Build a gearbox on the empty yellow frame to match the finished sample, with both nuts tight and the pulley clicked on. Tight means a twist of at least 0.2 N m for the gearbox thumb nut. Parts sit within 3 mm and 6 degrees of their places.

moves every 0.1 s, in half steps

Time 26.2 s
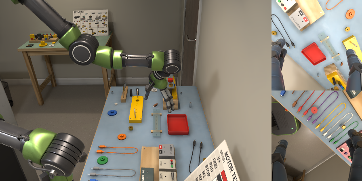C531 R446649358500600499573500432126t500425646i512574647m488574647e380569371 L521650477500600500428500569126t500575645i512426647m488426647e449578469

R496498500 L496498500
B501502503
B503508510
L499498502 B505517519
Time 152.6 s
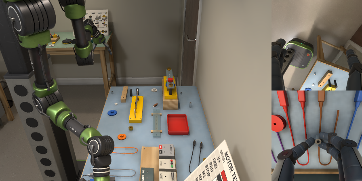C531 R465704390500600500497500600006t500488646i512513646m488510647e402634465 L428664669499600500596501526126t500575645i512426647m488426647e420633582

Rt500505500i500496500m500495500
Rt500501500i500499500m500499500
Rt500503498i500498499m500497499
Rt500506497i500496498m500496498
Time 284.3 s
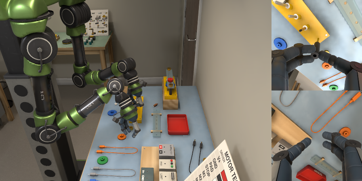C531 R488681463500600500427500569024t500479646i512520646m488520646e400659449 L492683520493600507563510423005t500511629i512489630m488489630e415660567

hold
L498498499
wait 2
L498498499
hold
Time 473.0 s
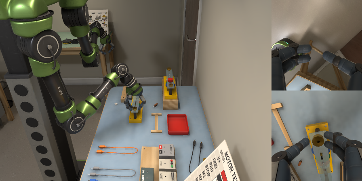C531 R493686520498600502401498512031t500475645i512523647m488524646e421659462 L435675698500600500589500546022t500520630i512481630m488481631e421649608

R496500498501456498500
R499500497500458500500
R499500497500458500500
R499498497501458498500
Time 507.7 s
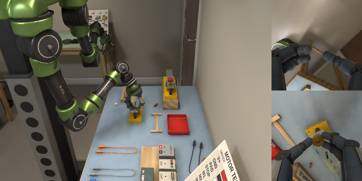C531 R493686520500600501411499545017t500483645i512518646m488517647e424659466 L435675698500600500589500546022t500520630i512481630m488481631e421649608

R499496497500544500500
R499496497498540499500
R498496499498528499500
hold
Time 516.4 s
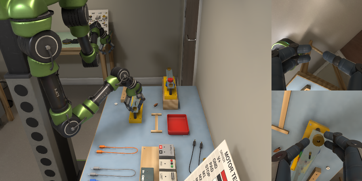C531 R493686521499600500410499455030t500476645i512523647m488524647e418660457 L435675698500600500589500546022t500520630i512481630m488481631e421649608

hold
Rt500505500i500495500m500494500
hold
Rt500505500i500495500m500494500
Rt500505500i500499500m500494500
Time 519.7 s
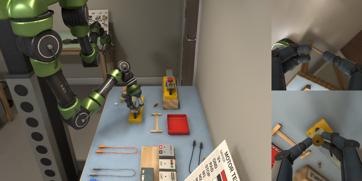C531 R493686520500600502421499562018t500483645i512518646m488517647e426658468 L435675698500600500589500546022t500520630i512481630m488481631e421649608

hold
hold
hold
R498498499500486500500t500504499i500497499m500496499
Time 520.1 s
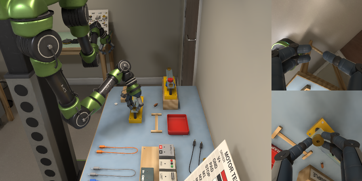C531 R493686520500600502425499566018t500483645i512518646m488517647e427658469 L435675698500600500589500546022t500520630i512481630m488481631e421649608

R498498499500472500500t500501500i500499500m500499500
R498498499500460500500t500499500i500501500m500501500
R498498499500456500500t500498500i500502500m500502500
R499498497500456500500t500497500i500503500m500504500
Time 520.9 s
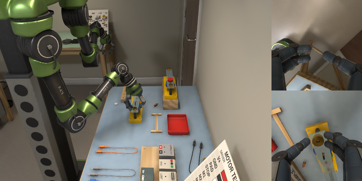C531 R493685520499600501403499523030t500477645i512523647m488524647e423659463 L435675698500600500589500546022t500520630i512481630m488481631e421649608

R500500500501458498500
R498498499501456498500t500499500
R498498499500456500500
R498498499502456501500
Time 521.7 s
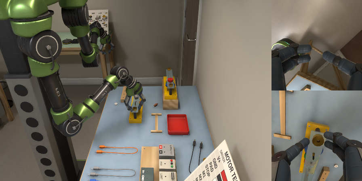C531 R493685521499600500404499471031t500476645i512524647m488524647e419660458 L435675698500600500589500546022t500520630i512481630m488481631e421649608

R500498500501458498500
R498500499500472500500
hold
hold
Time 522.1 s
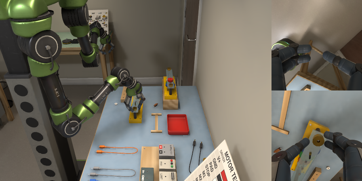C531 R493686521499600500410499456031t500476645i512524647m488524647e418660457 L435675698500600500589500546022t500520630i512481630m488481631e421649608

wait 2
Rt500505500i500494500m500494500
hold
Rt500505500m500494500
Rt500505500i500499499m500494499
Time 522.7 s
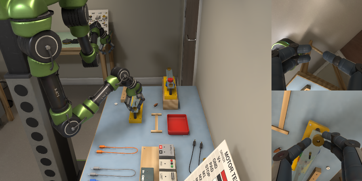C531 R493686521499600500410499456022t500480645i512520647m488519647e418660457 L435675698500600500589500546022t500520630i512481630m488481631e421649608

Rt500505500m500499499
Rt500505500
Rt500502499i500496499m500496499
Rt500504498i500493499m500492498
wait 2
Rt500505498m500494498
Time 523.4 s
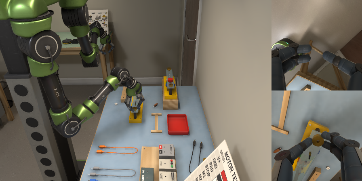C531 R493686521499600500410499456018t500483645i512518647m488517647e418660457 L435675698500600500589500546022t500520630i512481630m488481631e421649608

hold
R500498500500502500500
R501498498500514500500
R501498498500528500500
R499498497501538498500t500506498i500494498m500493498
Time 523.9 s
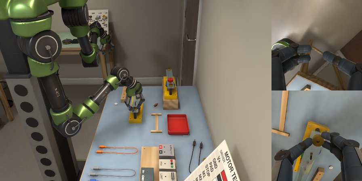C531 R493686521499600500406499465018t500483645i512518647m488518647e418660458 L435675698500600500589500546022t500520630i512481630m488481631e421649608

R499498497501542498500t500507498m500492498
R498498499500544500500t500507497
R498498499500544500500t500506498m500493498
R498498499500544500500t500505498i500495498m500494498
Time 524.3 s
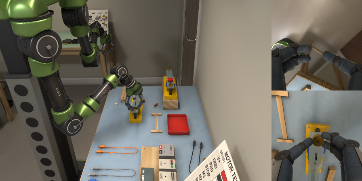C531 R493686520499600501400499491017t500483645i512518647m488517647e419660459 L435675698500600500589500546022t500520630i512481630m488481631e421649608

R499498497500544500500
R499498497500544500500t500506498
R499498497500544500500t500507497i500494498m500493497
R499498497500544500500t500506498i500495499m500494498
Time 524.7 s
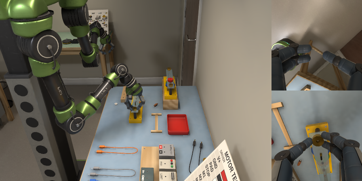C531 R493686520499600501402499517017t500483645i512518646m488517647e421659462 L435675698500600500589500546022t500520630i512481630m488481631e421649608

R499498497500544500500t500505498
R499498497500544500500
R497498497500544500500t500506498
R499498497500544500500t500505498
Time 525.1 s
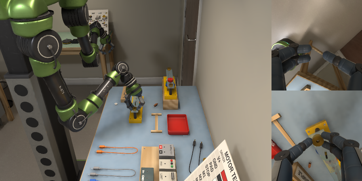C531 R493686520499600502410499543017t500483645i512518647m488517647e424659465 L435675698500600500589500546022t500520630i512481630m488481631e421649608

R499498497498542499500
R499498497498542499500i500496498m500495498
R498496499500540500500t500505499
R496498498500530500500t500506498i500495498m500494498
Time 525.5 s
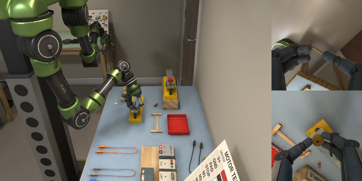C531 R493685520500600501423499563018t500483645i512518646m488517647e426658468 L435675698500600500589500546022t500520630i512481630m488481631e421649608

Rt500507498
Rt500505498i500496499m500495499
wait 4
R498496499
hold
hold
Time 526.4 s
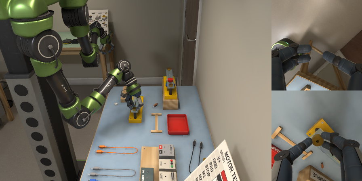C531 R492685520500600501426499567018t500482645i512518646m488517647e427658469 L435675698500600500589500546022t500520630i512481630m488481631e421649608

R496498498500486500500t500504499i500497499m500496499
R498498499500470500500t500501500i500499500m500499500
R498498499500460500500t500499500i500501500m500501500
R498498499500456500500t500498500i500502500m500503500
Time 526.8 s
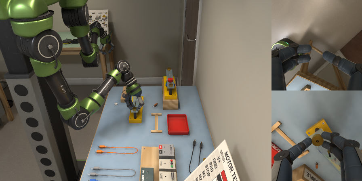C531 R493685520500600501415499553020t500481645i512519647m488518647e426658467 L435675698500600500589500546022t500520630i512481630m488481631e421649608

R498498499501456498500t500497500i500503500m500504500
R498500499501456498500t500496500i500504500m500505500
R498500499500456500500m500505500
R499500497500458500500
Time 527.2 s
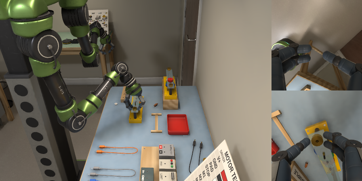C531 R492685520499600500404499529029t500477645i512522647m488523647e423659464 L435675698500600500589500546022t500520630i512481630m488481631e421649608

R499498497502458501500t500499500
R499498497503458499500t500499500i500501500
R499500497501456498500
R498498499501456498500
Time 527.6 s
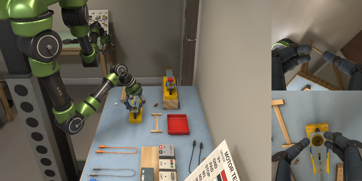C531 R493685520499600501400499503031t500476645i512523647m488524647e421659461 L435675698500600500589500546022t500520630i512481630m488481631e421649608

R498498499500456500500
R498500499500456500500
R500498500502456501500
R500498500502458501500
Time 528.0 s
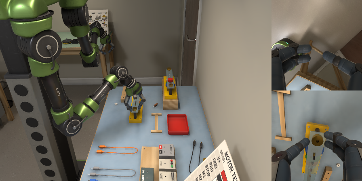C531 R493685520499600501403499477031t500476645i512523647m488524647e419660459 L435675698500600500589500546022t500520630i512481630m488481631e421649608

R500498500502458501500
R498500499501460498500
R498498499501470498500
hold
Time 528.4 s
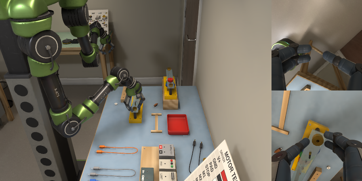C531 R493685521499600500410499456031t500476645i512523647m488524647e418660457 L435675698500600500589500546022t500520630i512481630m488481631e421649608

hold
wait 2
Rt500505500i500495500m500494500
hold
Rt500505500i500495500m500494500
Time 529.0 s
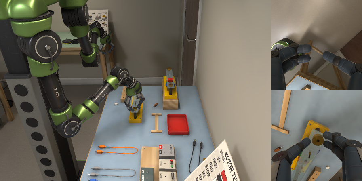C531 R493685521499600501410499456024t500479645i512520647m488520647e418660457 L435675698500600500589500546022t500520630i512481630m488481631e421649608

Rt500505500i500495500m500494499
Rt500505500i500499500m500494500
Rt500501499i500498499m500498499
Rt500504498i500496498m500496498
Rt500507497i500493498m500494497
Rt500508497i500493498m500493497
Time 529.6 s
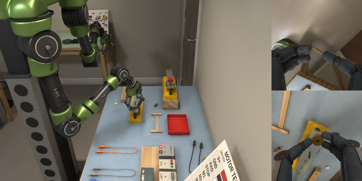C531 R493685521499600501410499456018t500483645i512518647m488517646e418660457 L435675698500600500589500546022t500520630i512481630m488481631e421649608

Ri500493498m500493498
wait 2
R499500497500514500500
R499500497500530500500
R499500497500540500500
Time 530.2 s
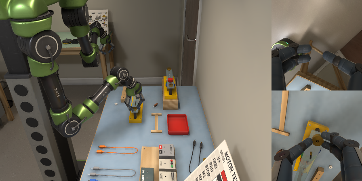C531 R493685521499600501406499465017t500483645i512517646m488517647e418660457 L435675698500600500589500546022t500520630i512481630m488481631e421649608

R499500497500544500500
R499500497500544500500
R499500497500544500500
R499500497500544500500
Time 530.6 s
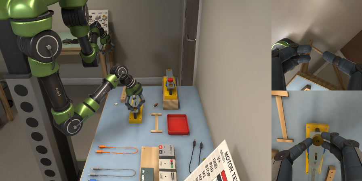C531 R493685520499600501400499491017t500483645i512517646m488517647e419660459 L435675698500600500589500546022t500520630i512481630m488481631e421649608

R499498497500544500500
R497498497500544500500
R497500497498542499500
R497500497498542499500
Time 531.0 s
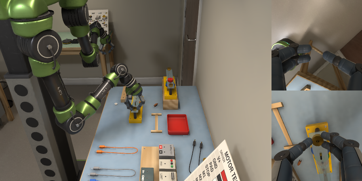C531 R493685520499600501401499517017t500483645i512517646m488517647e421659462 L435675698500600500589500546022t500520630i512481630m488481631e421649608

R497500497500544500500
R497500497500544500500
R497500497500544500500
R497498497500544500500
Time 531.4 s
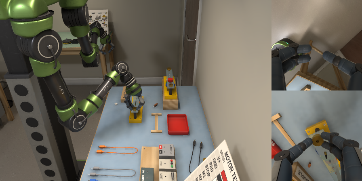C531 R493685520500600502409499542017t500482645i512517646m488516647e423659465 L435675698500600500589500546022t500520630i512481630m488481631e421649608

R497498497500544500500
R497500497500542500500
R497498497500540500500
R497498497500528500500
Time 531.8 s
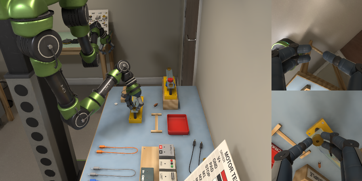C531 R492685520500600502423499564017t500483645i512517646m488517647e426658468 L435675698500600500589500546022t500520630i512481630m488481631e421649608

hold
hold
hold
R498500499500486500500t500506498i500496499m500495498
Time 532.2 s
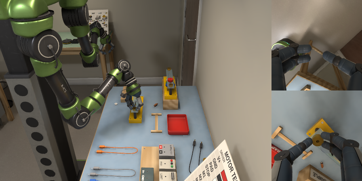C531 R492685520500600502425499566017t500483645i512517646m488517647e426658468 L435675698500600500589500546022t500520630i512481630m488481631e421649608

R498500499500470500500t500502500i500499500m500498500
R498500499500460500500t500499500i500501500m500501500
R499500497500456500500t500498500i500502500m500503500
R498500499500456500500t500497500i500503500m500504500
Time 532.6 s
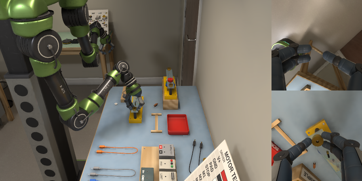C531 R492685520499600501412499548021t500480645i512519647m488519647e425659466 L435675698500600500589500546022t500520630i512481630m488481631e421649608

R500500500500456500500t500496500i500504500m500504500
R500500500500456500500t500495500i500504500m500505500
R501500498501456498500t500497500m500503500
R500498500501456498500
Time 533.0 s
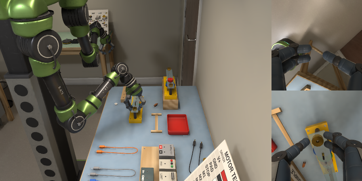C531 R493686520499600501403499523030t500476645i512523647m488523647e422659463 L435675698500600500589500546022t500520630i512481630m488481631e421649608

R500498500501456498500i500501500
R498500499500458500500
R498500499500458500500
R498500499500456500500
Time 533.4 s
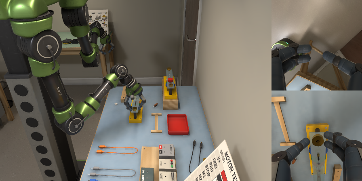C531 R493686520499600500400499497030t500476645i512523647m488523647e420660461 L435675698500600500589500546022t500520630i512481630m488481631e421649608

R498500499503456499500
R498498499503456499500
R498498499503458499500
R498498499500458500500
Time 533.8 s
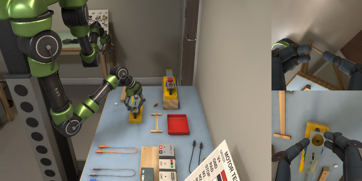C531 R493686521499600501404499471030t500476645i512523647m488523647e419660458 L435675698500600500589500546022t500520630i512481630m488481631e421649608

R498500499500460500500
R498498499500470500500
hold
hold
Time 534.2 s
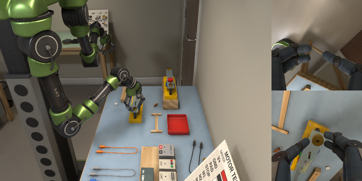C531 R493685521499600500410499456030t500476645i512523647m488523647e418660457 L435675698500600500589500546022t500520630i512481630m488481631e421649608

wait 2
Rt500504500i500495500m500494500
hold
Rt500504500i500495500m500494500
Rt500504500i500495500m500494499
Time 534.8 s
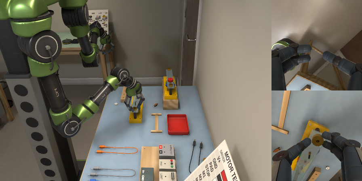C531 R493685521499600500410499456022t500480645i512519647m488518647e418660457 L435675698500600500589500546022t500520630i512481630m488481631e421649608

Rt500504501i500498500m500494500
Rt500504501i500500499m500499500
Rt500502499i500497499m500497499
Rt500505497i500494498m500495497
Rt500507496i500491498m500492497
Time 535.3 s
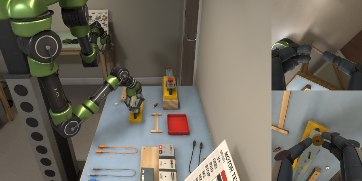C531 R493685521499600500410499456018t500482645i512518647m488517647e418660457 L435675698500600500589500546022t500520630i512481630m488481631e421649608

Ri500492498
Rt500507498m500492498
hold
R498500499500502500500
R499500497500514500500t500508497
R499500497500528500500
R501500498500540500500
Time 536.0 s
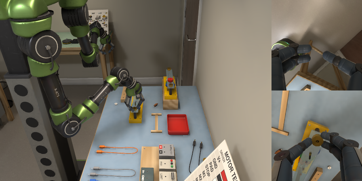C531 R493686521498600500407499462017t500482645i512517647m488516647e418660457 L435675698500600500589500546022t500520630i512481630m488481631e421649608

R499500497501544498500
R499498497501544498500
R499498497500544500500
R499498497500544500500
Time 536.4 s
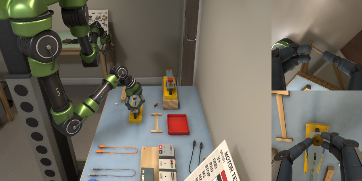C531 R493686520499600501401499488017t500482645i512517647m488516647e419660459 L435675698500600500589500546022t500520630i512481630m488481631e421649608

R499498497500544500500
R499498497500542500500
R499498497500542500500
R500498496498544499500
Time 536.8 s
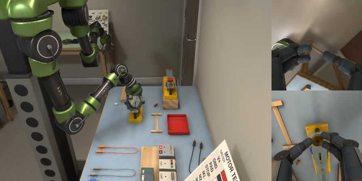C531 R493686520499600502401499514017t500482645i512517647m488516647e421659462 L435675698500600500589500546022t500520630i512481630m488481631e421649608

R500498496498544499500
R500498496500544500500
R498498495500544500500
R498498495500544500500
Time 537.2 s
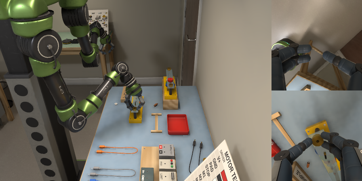C531 R493685520500600502408499539017t500482645i512517647m488516647e423659465 L435675698500600500589500546022t500520630i512481630m488481631e421649608

R497498497500544500500
R498498495500542500500
R498498495500540500500
R498498495498528499500
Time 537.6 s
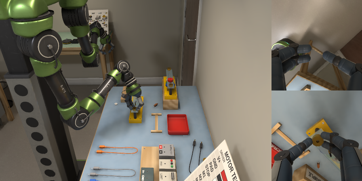C531 R492685520500600502421499561017t500483645i512517647m488517647e426658467 L435675698500600500589500546022t500520630i512481630m488481631e421649608

hold
Rt500506498m500491496
hold
hold
R499498497500500500500
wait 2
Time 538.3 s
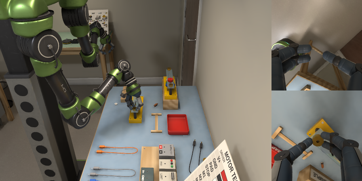C531 R492685520501600501426500567017t500483645i512517647m488517647e426658468 L435675698500600500589500546022t500520630i512481630m488481631e421649608

hold
R499498497500484500500t500504499i500496499m500494498
R499498497500470500500t500501500i500499500m500499500
R499498497500460500500t500499500i500501500m500501500
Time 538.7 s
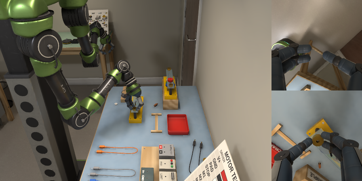C531 R493685520500600501419500559018t500482645i512518647m488518647e426658468 L435675698500600500589500546022t500520630i512481630m488481631e421649608

R499498497500456500500t500497500i500502500m500503500
R498500499500454500500t500496500i500503500m500504500
R500500500500454500500t500495500i500505500m500505500
R499500502502456501500m500505499
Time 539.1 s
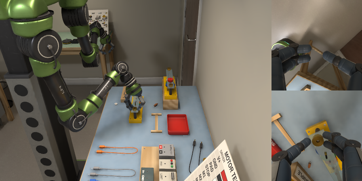C531 R493685520500600501407499536027t500478645i512522647m488522647e423659465 L435675698500600500589500546022t500520630i512481630m488481631e421649608

R498500499502456501500m500502499
R498498499500456500500
R498498499501456498500t500499500i500500499
R498498499501456498500
